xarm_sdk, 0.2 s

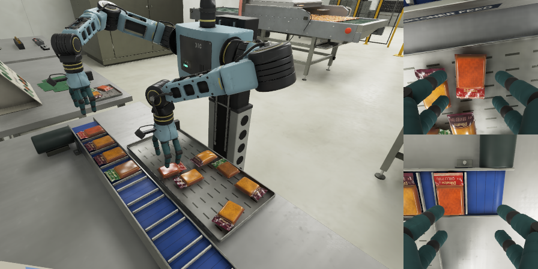R 526 -152 1012, 0 0 -100, 1 -100 0, 63, tips 19 -40 131, 19 40 131, -19 40 131, -19 -39 131. L 391 195 917, 0 1 -100, -15 -99 -1, 58, tips 19 37 131, 19 -37 131, -19 -37 131, -19 37 131. Base. Camera 695 732 1388, -54 -65 -54, -77 64 1
right.set_servo_cartesian([526.3, -152.3, 1012.3, -180.0, 0.0, 0.4])
right.set_gripper_position(483)
right.move_thumb(18.6, -39.7, 130.9)
right.move_index(18.6, 39.9, 131.1)
right.move_middle(-18.6, 40.0, 131.1)
right.move_ring(-18.6, -39.5, 131.2)
left.set_servo_cartesian([391.4, 195.3, 917.3, -179.7, 0.1, -8.4])
left.set_gripper_position(440)
left.move_thumb(18.6, 37.2, 130.7)
left.move_index(18.6, -36.9, 130.9)
left.move_middle(-18.6, -36.9, 131.0)
left.move_ring(-18.6, 36.9, 130.9)
base.move(0.0, 0.0, 0.0)

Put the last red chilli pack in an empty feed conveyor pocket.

right.set_servo_cartesian([526.0, -152.3, 1012.7, -180.0, 0.0, 0.4])
right.set_gripper_position(487)
right.move_thumb(18.6, -40.2, 130.9)
right.move_index(18.6, 40.8, 131.1)
right.move_middle(-18.6, 40.8, 131.1)
right.move_ring(-18.6, -40.5, 131.1)
left.set_servo_cartesian([389.7, 195.8, 907.7, -179.8, 0.2, -8.4])
left.set_gripper_position(441)
left.move_thumb(18.6, 37.4, 130.7)
left.move_index(18.6, -37.0, 130.9)
left.move_middle(-18.6, -36.7, 131.1)
left.move_ring(-18.6, 36.6, 131.0)
base.move(0.1, 0.0, 0.0)
